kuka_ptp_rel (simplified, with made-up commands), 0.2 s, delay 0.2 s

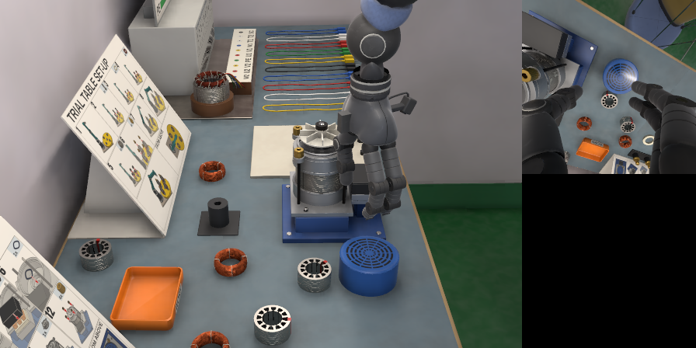R joints 125 26 -118 131 -61 16 58, 555 -61 161, 0 0 -100, -68 73 0, 81, tips 0 -57 177, 15 47 177, -15 47 177. Torso joints 664. Base. Camera 383 782 727, 33 -78 -53, -93 -37 -3

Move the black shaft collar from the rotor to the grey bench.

PTP_REL {A1 2.11, A2 1.17, A3 0.28, A4 -0.81, A5 -1.05, A6 2.43, A7 0.86}
GRIP(47.4)
SET_thumb({thumb_x 0.0, thumb_y 8.2, thumb_z -11.7})
SET_index({index_x 0.0, index_y -7.4, index_z -2.0})
SET_middle({middle_x 0.0, middle_y -7.4, middle_z -2.0})
